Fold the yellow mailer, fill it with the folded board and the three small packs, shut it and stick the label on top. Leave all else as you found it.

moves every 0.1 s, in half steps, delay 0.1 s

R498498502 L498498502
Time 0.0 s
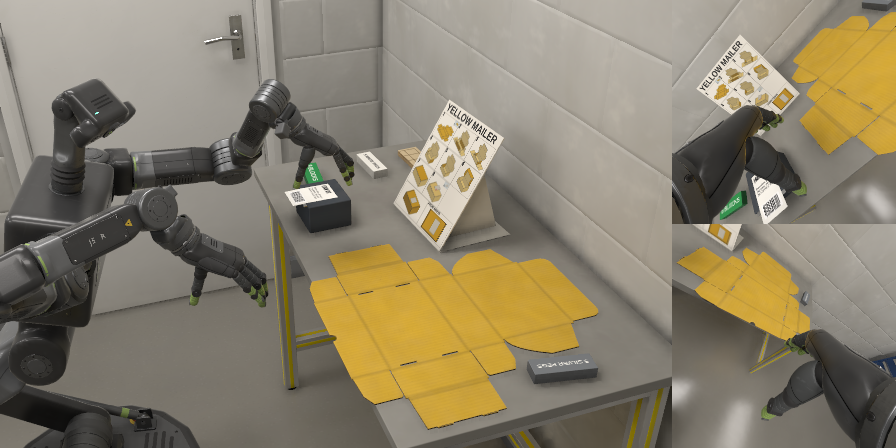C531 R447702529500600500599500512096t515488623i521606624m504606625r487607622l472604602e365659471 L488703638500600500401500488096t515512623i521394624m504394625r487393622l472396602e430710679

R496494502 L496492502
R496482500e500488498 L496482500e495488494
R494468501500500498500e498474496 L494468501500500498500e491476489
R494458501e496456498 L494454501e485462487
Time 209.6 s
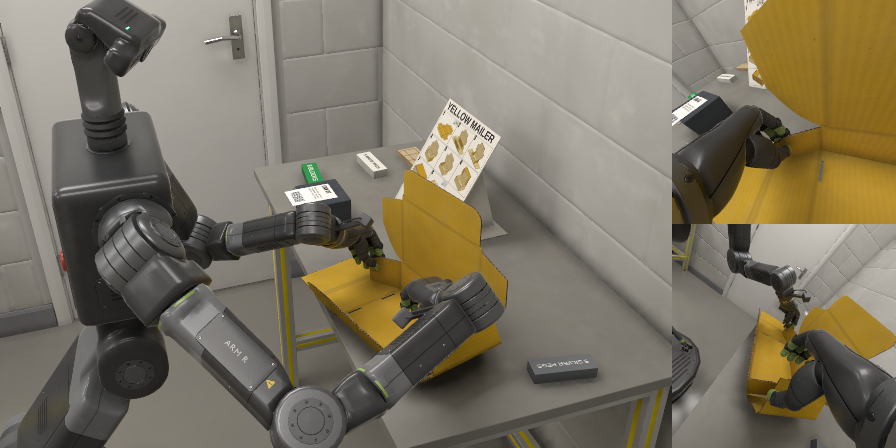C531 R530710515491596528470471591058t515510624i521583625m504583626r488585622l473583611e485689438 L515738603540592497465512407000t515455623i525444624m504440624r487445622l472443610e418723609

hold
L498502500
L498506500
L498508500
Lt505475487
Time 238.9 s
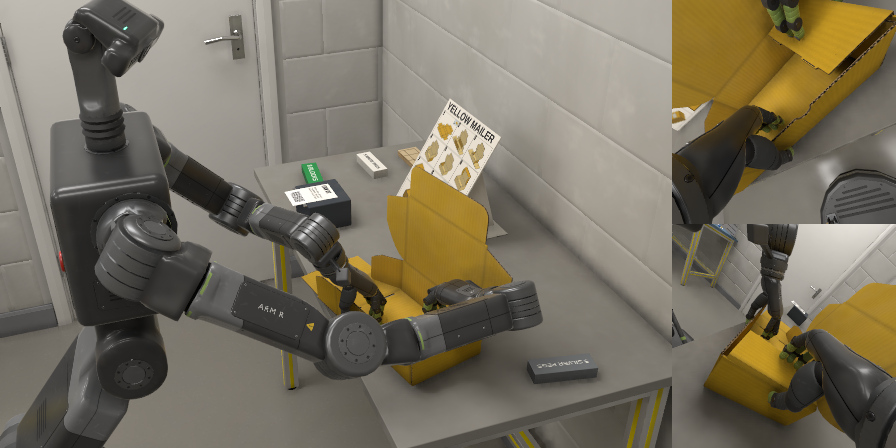C531 R543728538481593531449464578055t514508624i521577626m504580625r488574622l473576609e500687476 L502743562483598493409482462046t516460624i521398625m504400625r487397621l472398604e441708617

L502500502500500500500t501500501
hold
Lm501493500
Lt501498499
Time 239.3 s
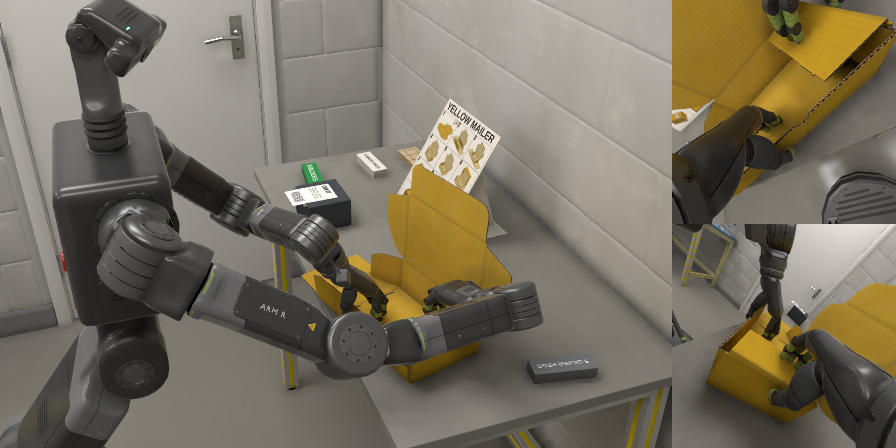C531 R544729538480593531449463578052t515512624i521578626m504580625r488574622l473576609e500687476 L503743562485599494409484461051t516461624i521398625m504393625r487397621l472398604e441708617

Lt501496498m501496500
L496502502t500498499m501495500
L498506502t500498498m501495499
R496498504 L498514502m501494499
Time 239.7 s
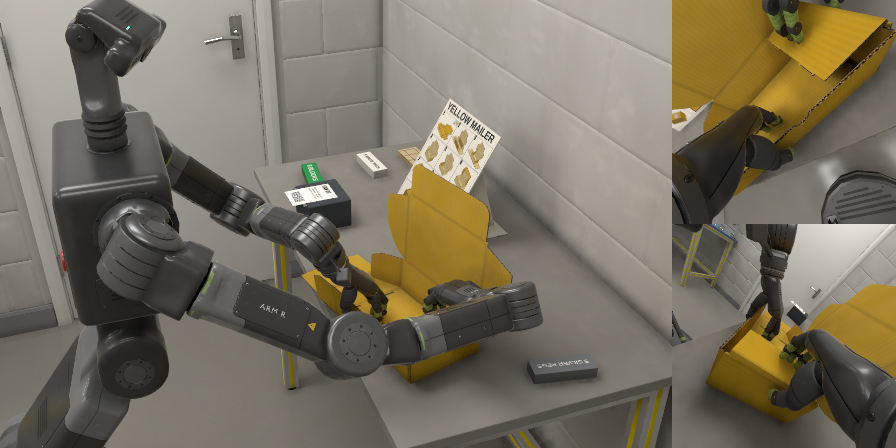C531 R544729538480593531449463578052t514512624i521578626m504580625r488574622l473576609e500687476 L503743562484599494409483461050t517460623i521398625m505392625r487397621l472398604e441708617

L498518502t500497498
R497500506 L496520502t501493497
R497500506 L496520502t502490496m501493500
Lt503487495
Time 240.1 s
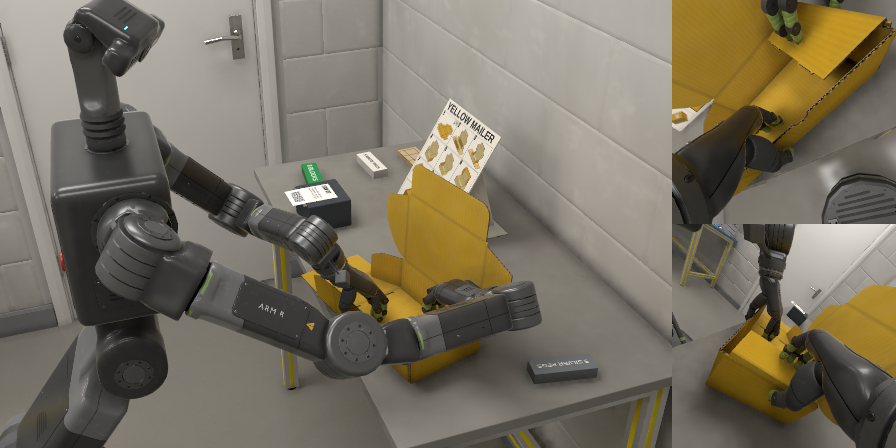C531 R543729539480593531449463578053t514510624i521577626m504580625r488574622l473576609e500687476 L503744562486599494409485461049t517459622i521398625m504392624r487397621l472398604e441708617

hold
Lt500502503
R499502506 Lt500502503
Lt500502502
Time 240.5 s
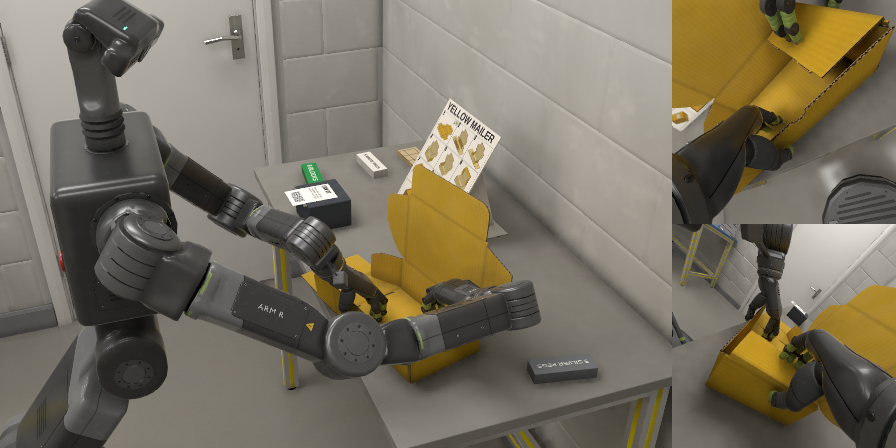C531 R543728539480593531449463578054t513509624i521577626m504580625r488574622l473576609e500688476 L502744562487599495409486461048t517458623i521398625m504391624r487397621l472398604e440708617

hold
Lt500500499
R497500506 L498520504t499504500
Lt499507500m501496500
Lt500501499
Lt500498500
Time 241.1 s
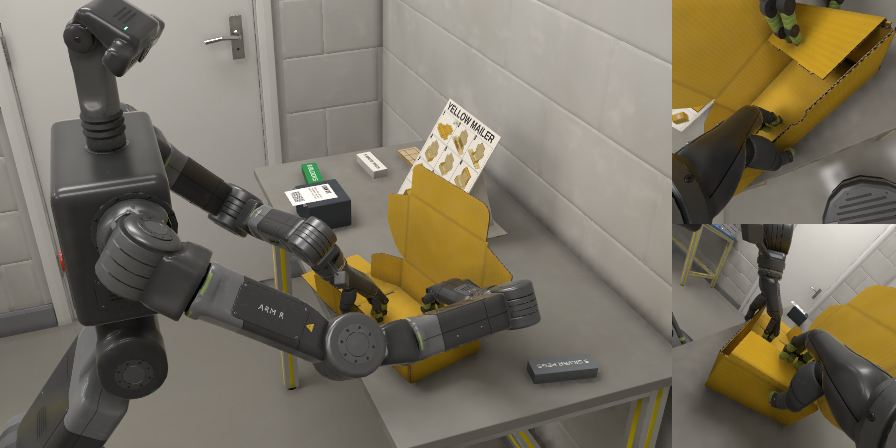C531 R543728539480593531449463578055t513508624i521577626m504580625r488574622l473576609e499688476 L503744562487599495409486461052t516463624i521398625m504393624r487397621l472398604e441708617

R500500502500500500500 Lt501496500
hold
Lt500499501
Lt500496499m500497501
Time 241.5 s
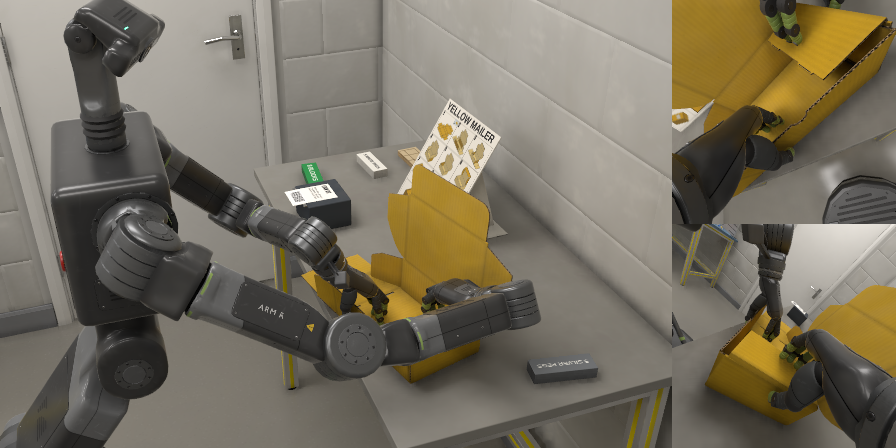C531 R543728539481593531449463578055t513509624i521578626m504580625r488574622l473576609e499688476 L503744562487599495409486461050t517461624i521398625m504394624r487397621l472398604e441708617

Lt500496498
Lt500500499
Lt500501499
R499500506 L494520503
Lt500498499
Lt500495498
Lt501492497m501498501
Lt501490496
Lt502488495
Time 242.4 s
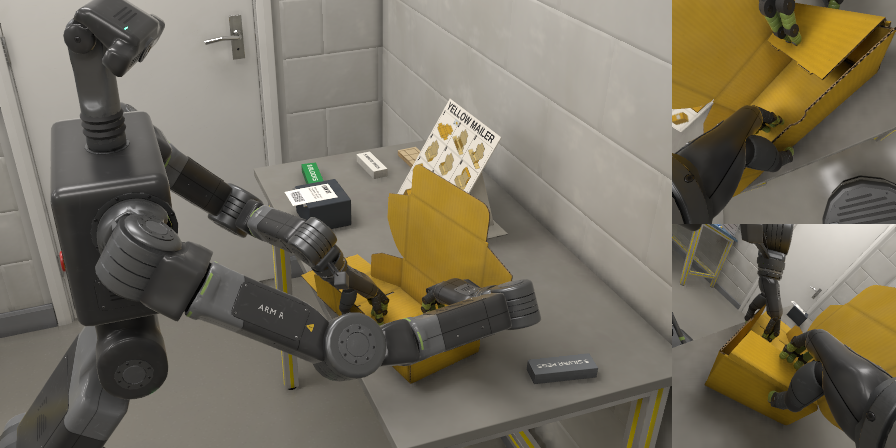C531 R543728539481593531449463578055t514509624i521578626m504580625r488574622l473576609e499688476 L503744562488599495409487461049t517459623i521398625m503393623r487397621l472398604e441708617

Lt502486494
Lt502486495
Lt503481492m500500501
R499500506 Lt504479491
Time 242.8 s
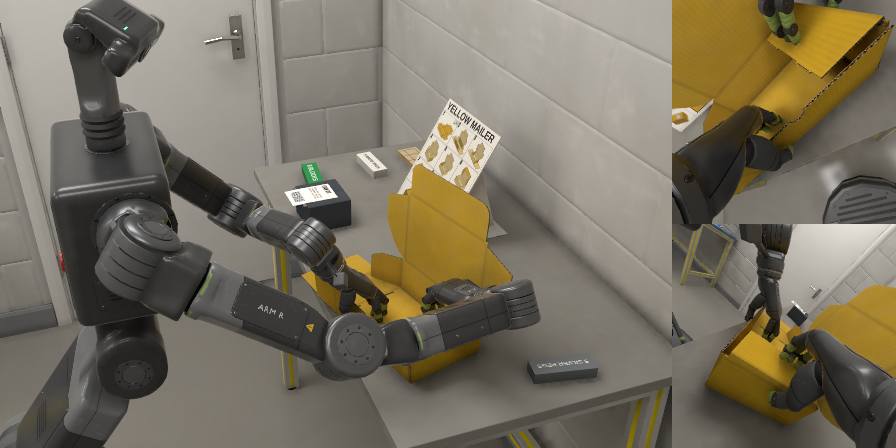C531 R543728539481593531449464578055t513509624i521578626m504580625r488574622l473576609e499688476 L503744561488599495409487461047t517456622i521397625m503392622r487397621l472398604e440709617

Lt504479490
R499500506 L501518506t504481491
Lt504483492
Lt504487493
